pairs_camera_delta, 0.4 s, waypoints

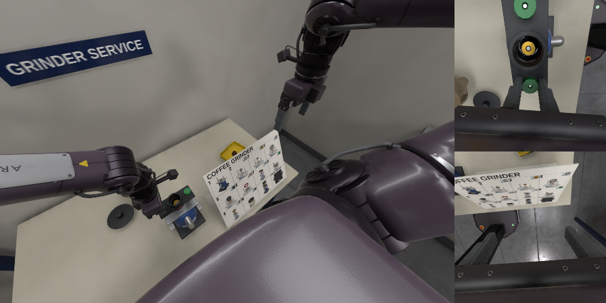R 192 -99 454, 0 64 77, 79 -48 39, 110. L -233 197 532, -1 63 77, 51 67 -55, 25. Base. Camera 751, 0 -63 -77

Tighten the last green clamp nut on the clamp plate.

R: position x=+0 y=+0 z=-1 rotation rx=+0.0 ry=+0.0 rz=+0.0 | L: position x=+0 y=+0 z=-1 rotation rx=-0.7 ry=+27.5 rz=+33.1 grip=+15 | base forward=+0 left=+0 turn_left=+0.0
